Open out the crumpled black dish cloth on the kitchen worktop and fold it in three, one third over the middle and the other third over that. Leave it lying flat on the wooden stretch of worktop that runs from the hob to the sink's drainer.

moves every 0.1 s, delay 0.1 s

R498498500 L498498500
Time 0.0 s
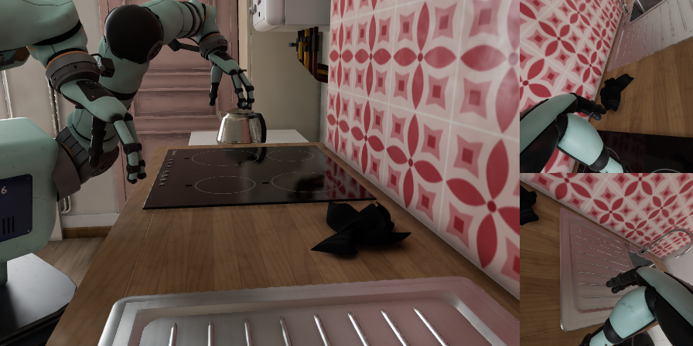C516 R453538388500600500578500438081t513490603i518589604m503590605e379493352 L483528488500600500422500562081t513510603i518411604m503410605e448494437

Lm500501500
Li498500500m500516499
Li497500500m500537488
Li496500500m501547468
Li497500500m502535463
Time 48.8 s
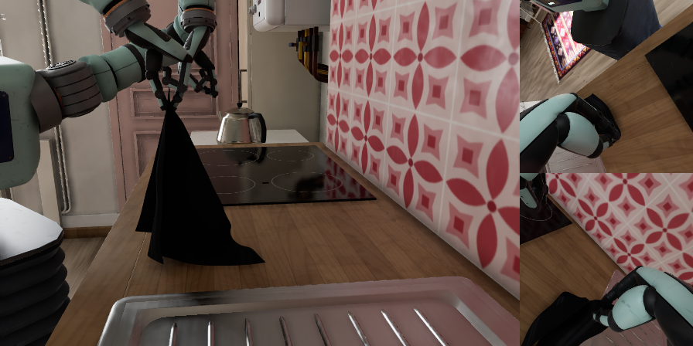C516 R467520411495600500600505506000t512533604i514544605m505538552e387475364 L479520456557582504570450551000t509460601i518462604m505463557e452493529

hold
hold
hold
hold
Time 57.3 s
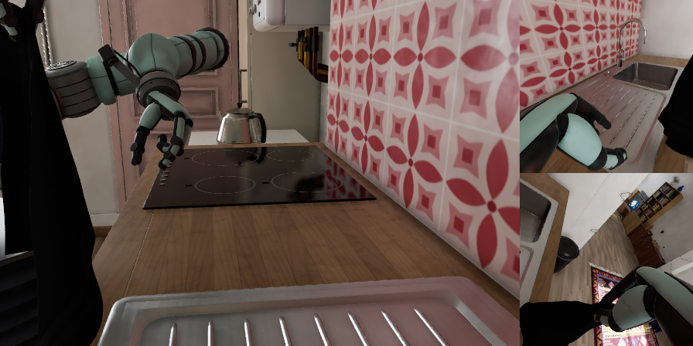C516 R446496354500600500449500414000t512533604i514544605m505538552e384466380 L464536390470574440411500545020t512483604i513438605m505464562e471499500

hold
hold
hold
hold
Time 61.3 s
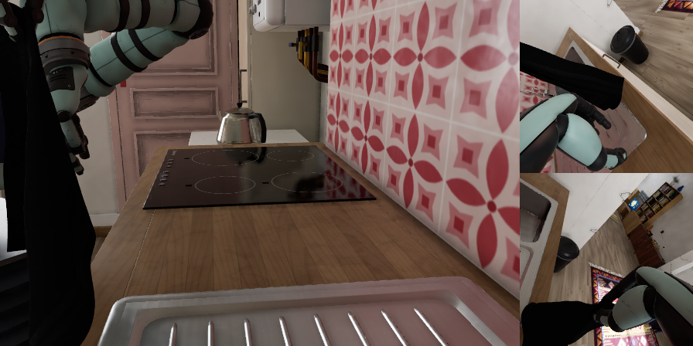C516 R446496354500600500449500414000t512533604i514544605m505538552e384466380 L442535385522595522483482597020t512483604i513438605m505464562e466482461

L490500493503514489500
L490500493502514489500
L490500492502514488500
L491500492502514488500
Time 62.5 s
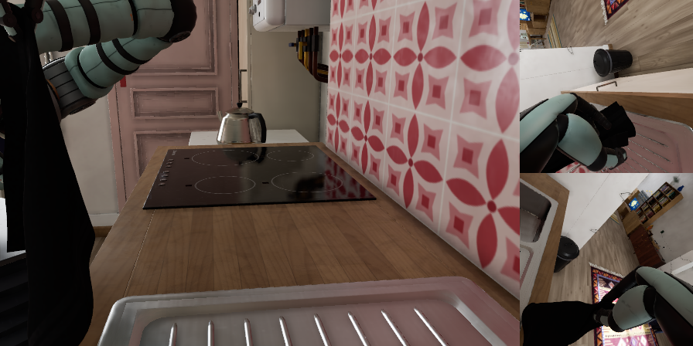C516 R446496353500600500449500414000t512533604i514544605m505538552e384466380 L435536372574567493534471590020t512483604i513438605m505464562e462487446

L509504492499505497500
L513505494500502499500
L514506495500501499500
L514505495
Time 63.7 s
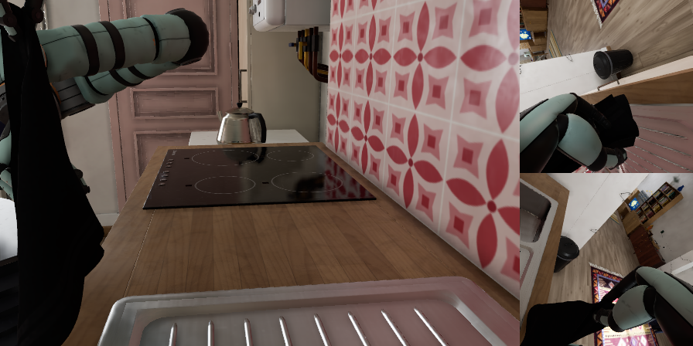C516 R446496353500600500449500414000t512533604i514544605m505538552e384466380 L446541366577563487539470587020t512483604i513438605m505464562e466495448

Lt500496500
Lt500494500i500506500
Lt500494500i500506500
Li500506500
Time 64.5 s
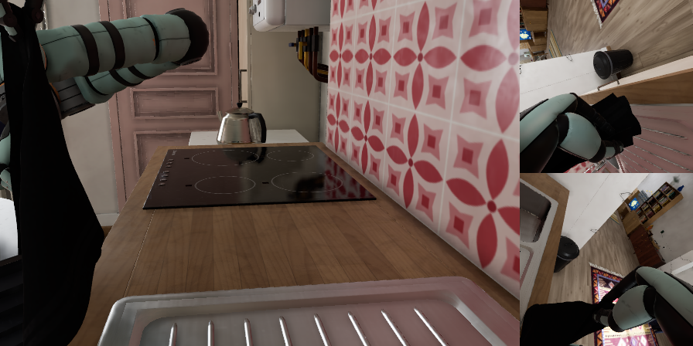C516 R446496353500600500449500414000t512533604i514544605m505538552e384466380 L446541366577563487539470587003t513472605i513451606m505463562e466495448

Lt500494500i501506499
Lt500494499i501507498
Lt500493499i501506498
Lt500494498
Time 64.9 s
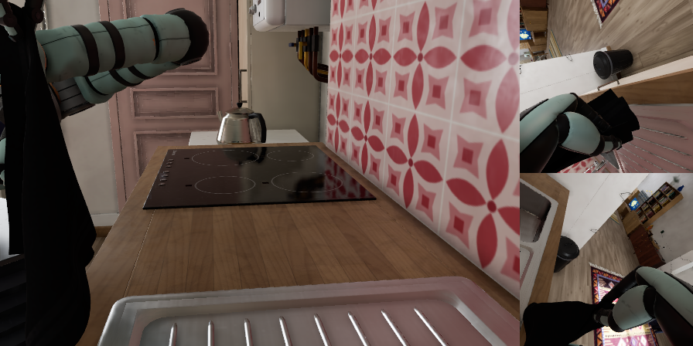C516 R446496353500600500449500414000t512533604i514544605m505538552e384466380 L446541366577563487539470587000t513468605i514456606m505463562e466495448

Lt501489496i502510496m500500498
Lt501484494i502515494m500500497
Lt501482493i502516493
Lm500500497
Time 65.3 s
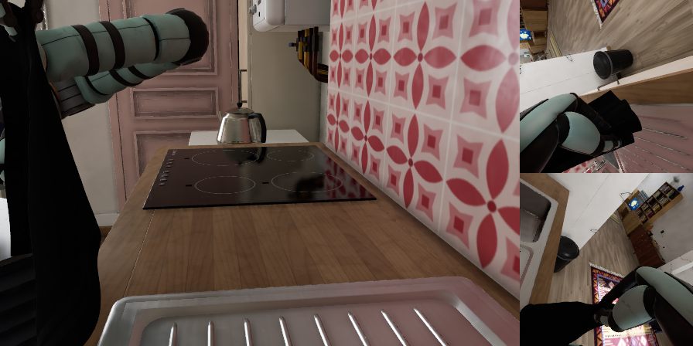C516 R446496353500600500449500414000t512533604i514544605m505538552e384466380 L446541366577563487539470587000t514467605i516459605m505463560e466495448

Lm500500497
Li501515493
Lm500500497
Lt501483494
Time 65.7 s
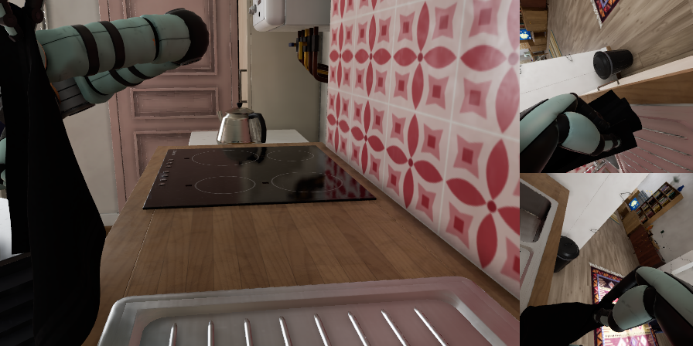C516 R446496353500600500449500414000t512533604i514544605m505538552e384466380 L446541366577563487539470587000t513466605i515459605m505463557e466495448

Lm500500498
Lm500500498
hold
Lm500499498
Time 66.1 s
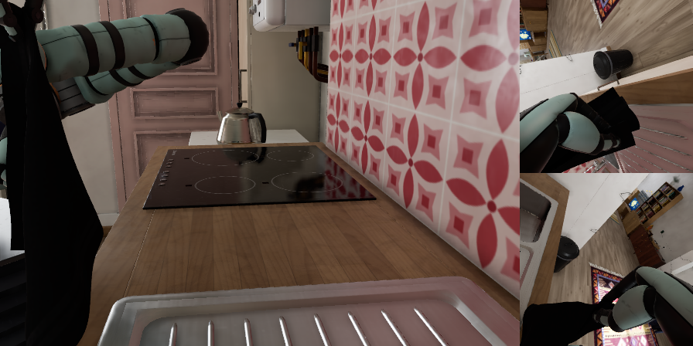C516 R446496353500600500449500414000t512533604i514544605m505538552e384466380 L446541366577563487539470587000t513466605i515458605m505463554e466495448

hold
hold
hold
hold
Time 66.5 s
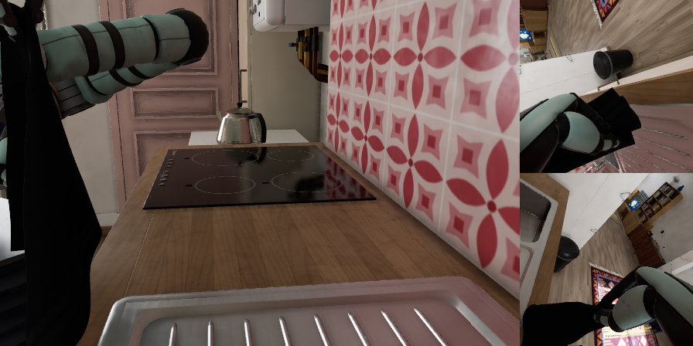C516 R446496353500600500449500414000t512533604i514544605m505538552e384466380 L446541366577563487539470587000t512466605i515458605m505462553e466495448

hold
hold
hold
hold
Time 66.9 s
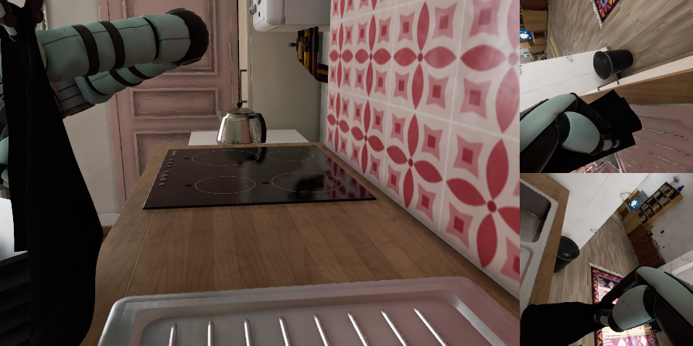C516 R446496353500600500449500414000t512533604i514544605m505538552e384466380 L446541366577563487539470587000t512466605i515458605m505462553e466495448

hold
hold
hold
hold
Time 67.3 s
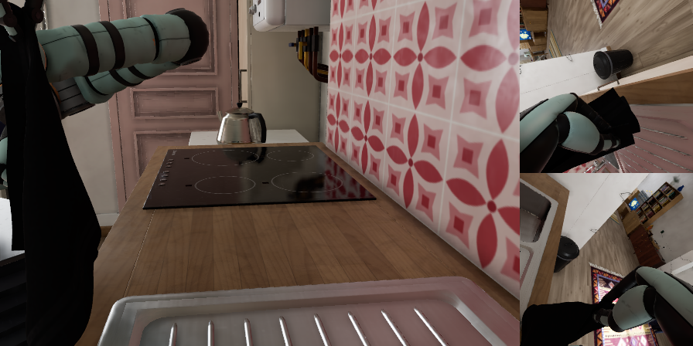C516 R446496353500600500449500414000t512533604i514544605m505538552e384466380 L446541366577563487539470587000t512466605i515458605m505462553e466495448

hold
hold
hold
hold
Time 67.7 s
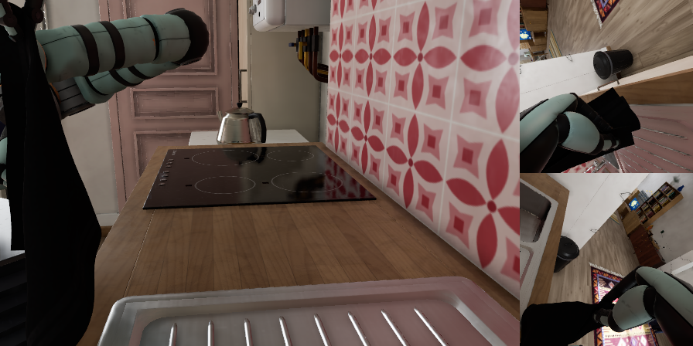C516 R446496353500600500449500414000t512533604i514544605m505538552e384466380 L446541366577563487539470587000t512466605i515458605m505462553e466495448

hold
hold
hold
hold
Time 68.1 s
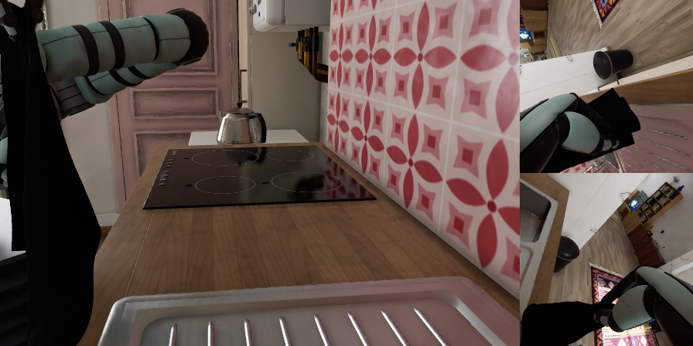C516 R446496353500600500449500414000t512533604i514544605m505538552e384466380 L446541366577563487539470587000t511466605i515458605m505462553e466495448

hold
hold
hold
hold
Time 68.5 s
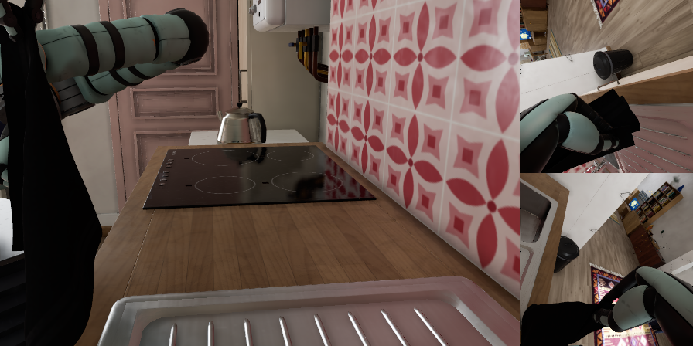C516 R446496353500600500449500414000t512533604i514544605m505538552e384466380 L446541366577563487539470587000t511466605i515458605m505462553e466495448

hold
hold
hold
hold
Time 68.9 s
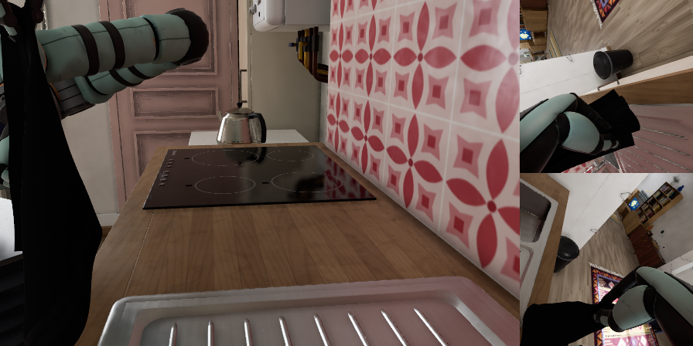C516 R446496353500600500449500414000t512533604i514544605m505538552e384466380 L446541366577563487539470587000t511466605i515458605m505462553e466495448

hold
hold
hold
hold
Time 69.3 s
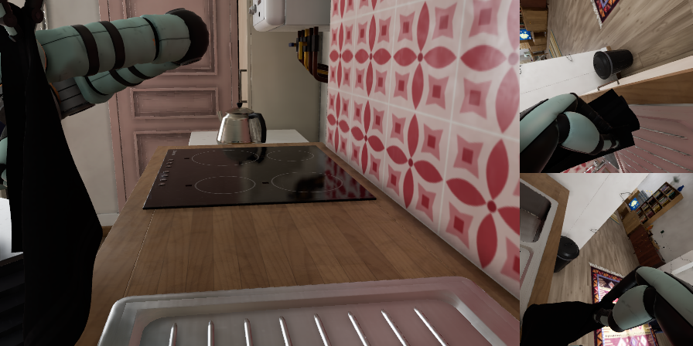C516 R446496353500600500449500414000t512533604i514544605m505538552e384466380 L446541366577563487539470587000t511466605i515458605m505462553e466495448

hold
hold
hold
hold
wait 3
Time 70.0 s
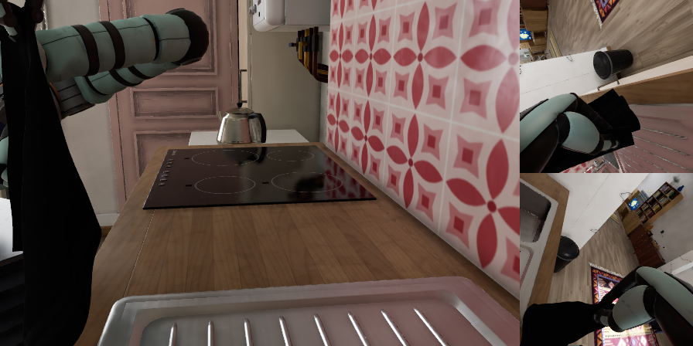C516 R446496353500600500449500414000t512533604i514544605m505538552e384466380 L446541366577563487539470587000t511466605i515458605m505462553e466495448

hold
hold
hold
hold
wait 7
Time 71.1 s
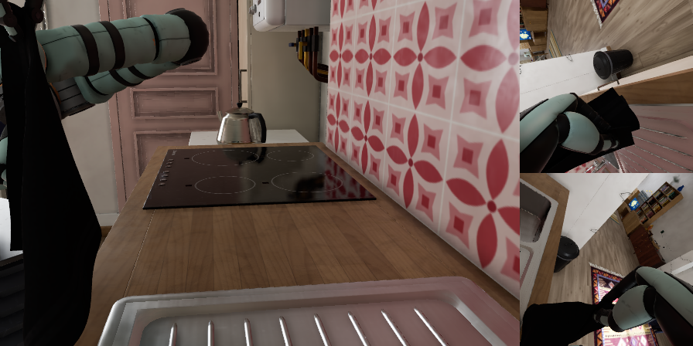C516 R446496353500600500449500414000t512533604i514544605m505538552e384466380 L446541366577563487539470587000t511465605i515458605m505462553e466495448

hold
hold
hold
hold
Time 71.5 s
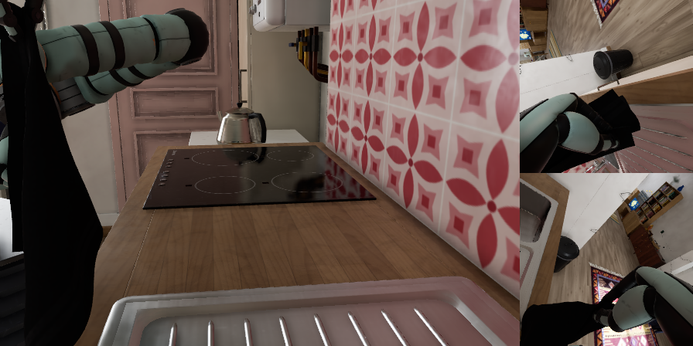C516 R446496353500600500449500414000t512533604i514544605m505538552e384466380 L446541366577563487539470587000t511466605i515458605m505462553e466495448

hold
hold
hold
hold
hold
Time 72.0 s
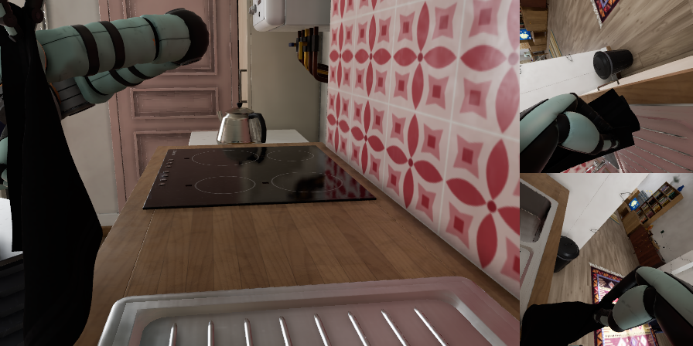C516 R446496353500600500449500414000t512533604i514544605m505538552e384466380 L446541366577563487539470587000t511466605i515458605m505462553e466495448

hold
hold
hold
hold
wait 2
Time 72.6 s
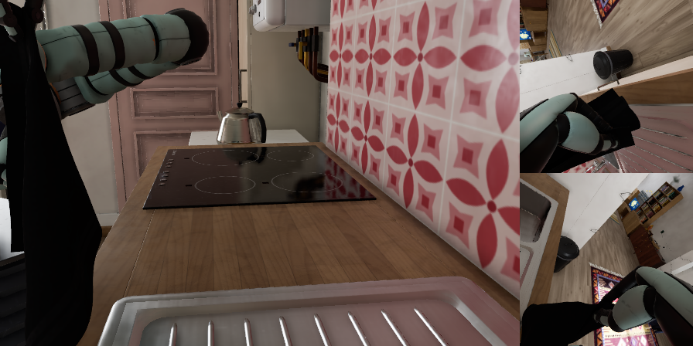C516 R446496353500600500449500414000t512533604i514544605m505538552e384466380 L446541366577563487539470587000t511465605i515459605m505462553e466495448

hold
hold
hold
hold
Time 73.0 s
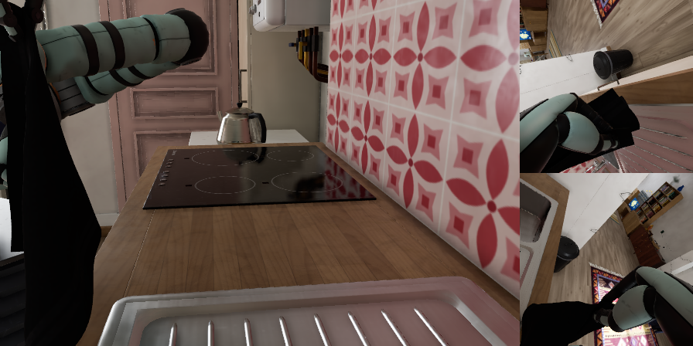C516 R446496353500600500449500414000t512533604i514544605m505538552e384466380 L446541366577563487539470587000t511465605i515459605m505462553e466495448

hold
hold
hold
hold
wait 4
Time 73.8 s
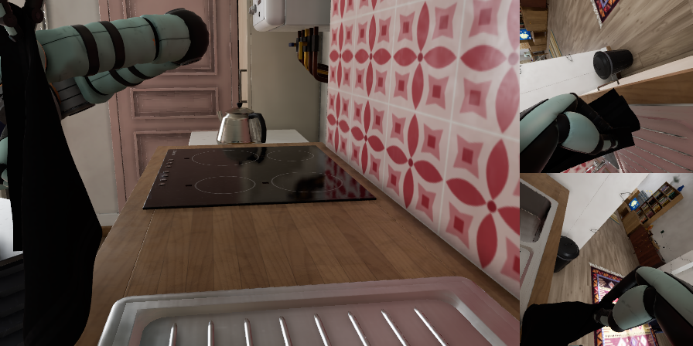C516 R446496353500600500449500414000t512533604i514544605m505538552e384466380 L446541366577563487539470587000t511465605i515458605m505462553e466495448

hold
hold
hold
hold
hold
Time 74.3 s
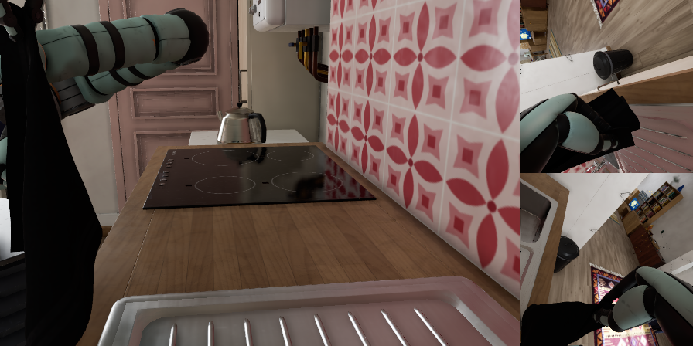C516 R446496353500600500449500414000t512533604i514544605m505538552e384466380 L446541366577563487539470587000t511465605i515458605m505462553e466495448

hold
hold
hold
hold
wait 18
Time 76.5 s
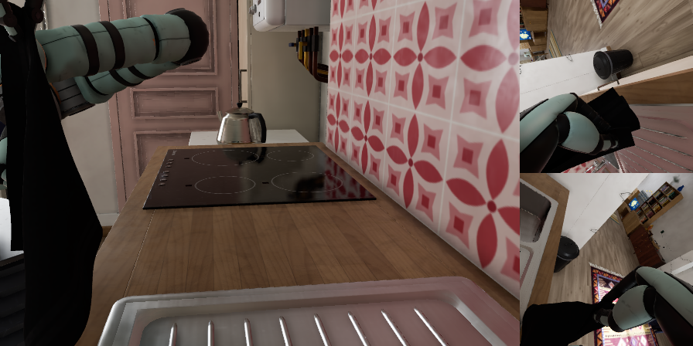C516 R446496353500600500449500414000t512533604i514544605m505538552e384466380 L446541366577563487539470587000t510465605i515458605m505462553e466495448

hold
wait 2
R498499501500498500500 L501495504500501501500
R499499503500495500500 L504491508501502501500
R500499506500490500500 L508487515502503501500
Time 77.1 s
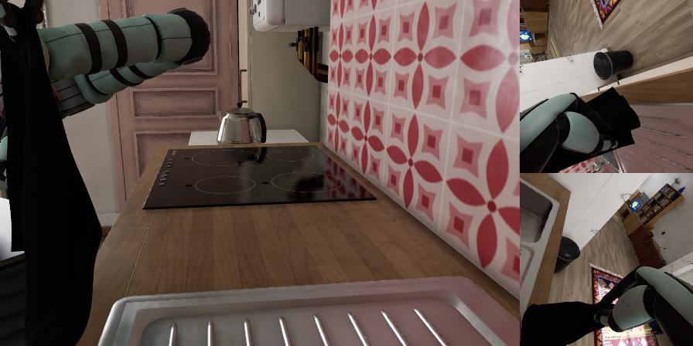C516 R446496354500600500453500412000t512533604i514544605m505538552e383465380 L447540368576564486541470586000t510465605i515459605m505462553e467494451

R502500507500485500500 L512484522503504501500
R503499509500483500500 L514483526504505502500
R503499510500482500500 L514483527505505502500
R503500510500482500500 L514484527505505502500
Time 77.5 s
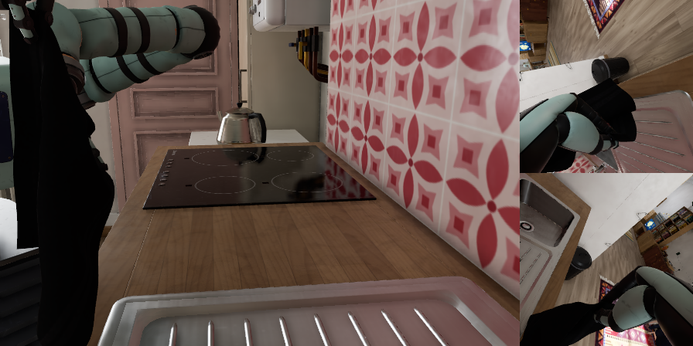C516 R448497358499600499476499403000t511533604i514544605m505538552e379461377 L453533379573566484548467581000t510465605i515459605m505462553e471491465

R504501510501482499500 L513484527505505502500
R504502511501482499500 L512484527504505502500
R504502512500482500500 L512485526505505501500
R504501514500482500500 L512486526505505501500
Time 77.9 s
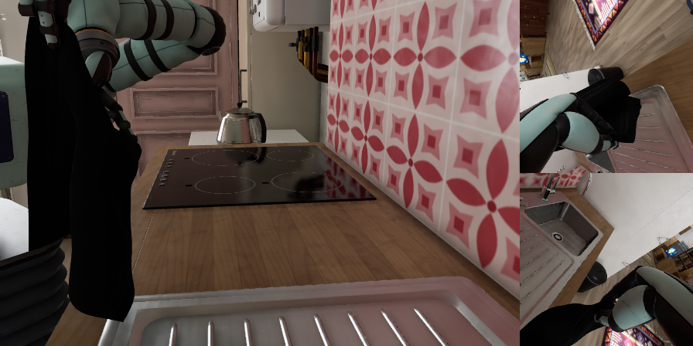C516 R451498363500600499504499400000t511533604i514544605m505538552e375459374 L459527390570569483555463575000t510465605i515459605m505462553e472490480

R504502514501482500500e498501488 L511486526505505501500
R505503514501482500500 L511487526505505501500
R505503514501482499500 L510487525505505501500
R505504515501482499500 L509488524505505501500
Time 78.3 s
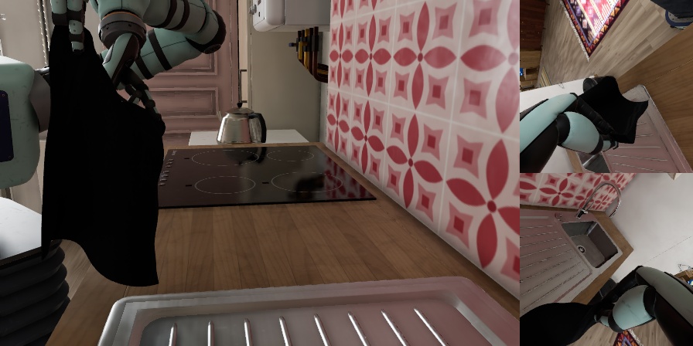C516 R454500369500600500531500405000t511533604i514543605m505538552e374459370 L464522402567572482562459567000t509465605i515459605m505462553e470490492

R505504516500482500500 L509489524505505501500
R505504516500482500500 L508490525505505500500
R505505517501482500500 L508491525505504500500t505484494
R505506518501482500500 L507491524505504501500
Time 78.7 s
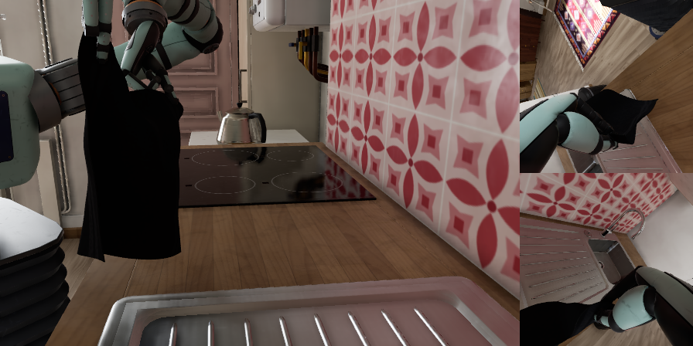C516 R457502376499600500553500415000t511533604i514543605m505538552e374459368 L468519412566573481567456560000t509465605i515460605m505462553e468490500

R505506518501482500500 L507492524505505500500
R505506518501482500500 L506494524505505500500
R505506519501482500500 L506495524505504500500
R505507520501482500500 L506495524504504500500
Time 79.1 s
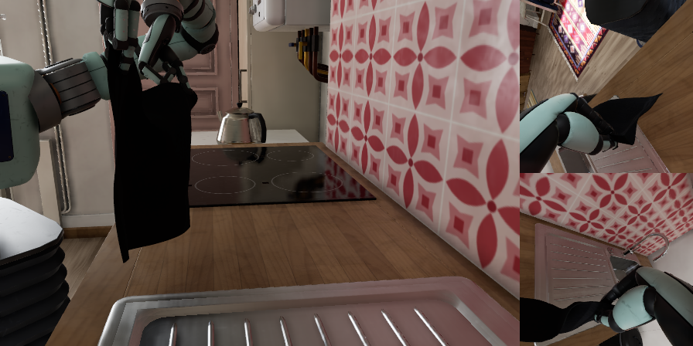C516 R460506385499600500577501436000t510533604i514543605m505538552e375462365 L472516424564575481572452551000t509465605i515460605m505462553e464490511

R504508520501482500500 L505496525504505499500
R504508521501482500500 L505497525505505499500
R504508522501482500500 L504498525505504500500
R505508522501482501500 L504500525505504500500
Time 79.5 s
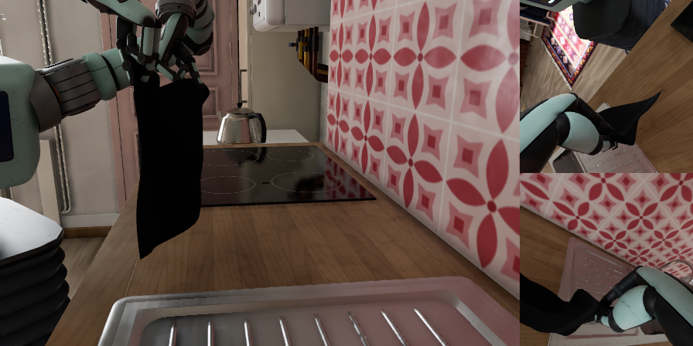C516 R463510395498600501591502459000t510533604i514543604m505538552e378466363 L475515435563576481575449542000t508465605i515460605m505462553e460491519

R504509522501482501500 L503501525505504499500
R504509523501482500500 L503502525505504499500
R503510522501482500500 L503503525504504499500
R503510522500483501500 L502503525504504499500
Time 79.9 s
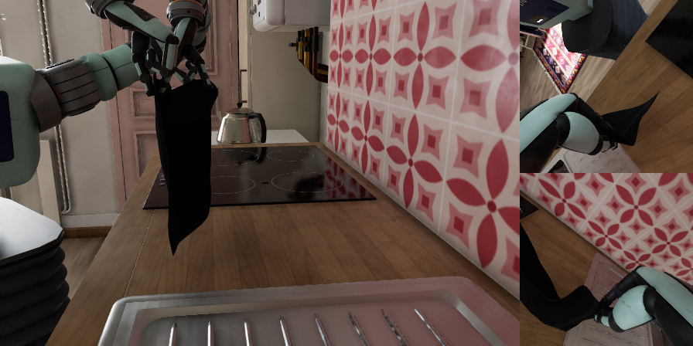C516 R465515405496600500599504486000t510533604i514543604m505538552e383471363 L477517447562576482577445534000t508465604i515460605m505462553e454492526

R502509521500484501500 L501503523504504499500
R501507516501488500500 L500503517503503499500
R500504509501493500500 L500502511502502499500
R499501504500496500500
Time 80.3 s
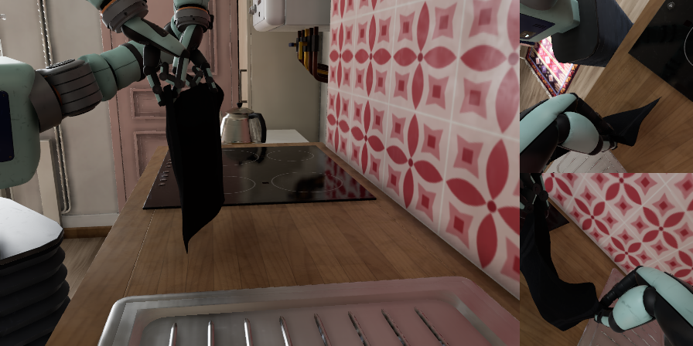C516 R467519412495600500600505504000t510533604i514543604m505538552e386474364 L478519455563576482577443527000t508465604i515460605m505462553e449493532

L498498501501500500500
R498498500501500500500
hold
hold
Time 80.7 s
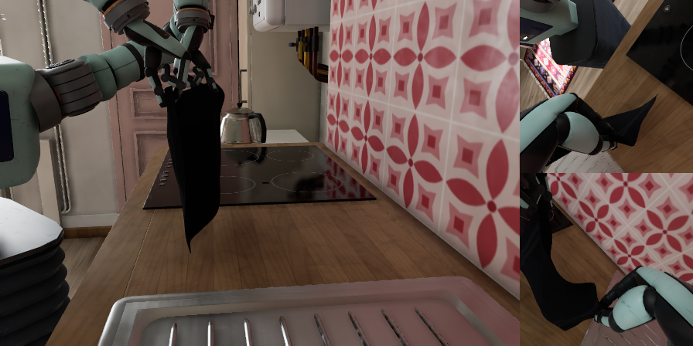C516 R467519412495600500600505506000t510533604i514543604m505538552e387475364 L478519455563576482577443527000t508465604i515460605m505462553e449493532

hold
hold
hold
hold
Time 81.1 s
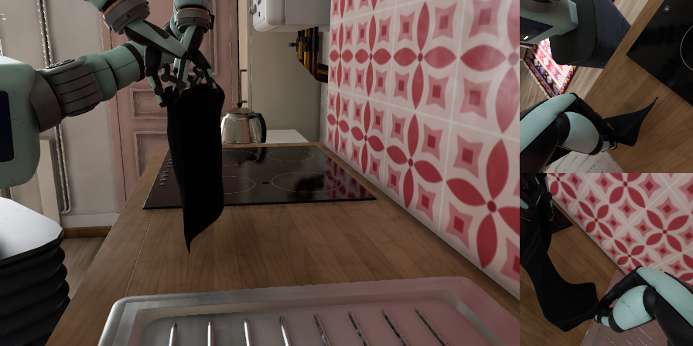C516 R467519413495600500600505506000t510533604i514543604m505538552e387475364 L478519455563576482577443527000t508465604i515460605m505462553e449493532

hold
hold
hold
hold
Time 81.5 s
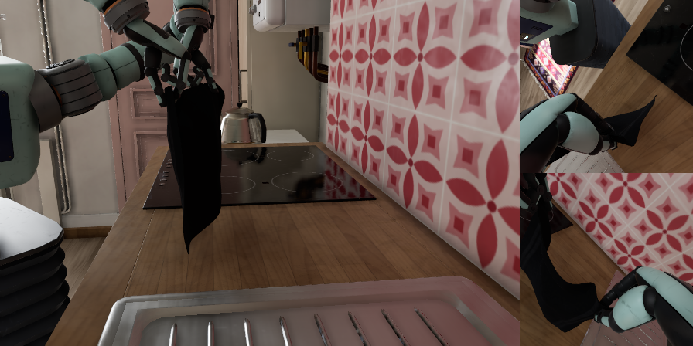C516 R467519412495600500600505506000t510533604i514543604m505538552e387475364 L478519455563576482577443527000t508465604i515460605m505462553e449493532

hold
hold
R493501501 L495501502
R487504503 L491504504
R481508505499500501500 L488507506
